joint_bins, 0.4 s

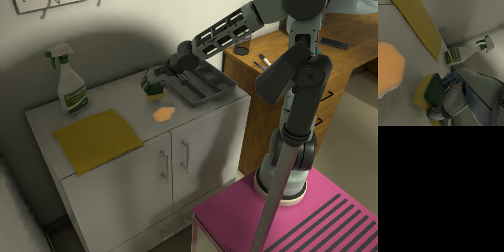R joints 45 22 74 125 -45 4 -15, 780 158 855, 42 -5 -90, 32 94 10, 49, tips 13 7 105, 18 69 106, 3 68 105, -11 64 103, -23 64 92. Camera -134 652 1592, 60 -44 -67, -58 -81 2

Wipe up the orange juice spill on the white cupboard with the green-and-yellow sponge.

161 179 174 141 121 153 75 106 128 127 128 128 128 128 128 128 128 128 128 128 128 128 128
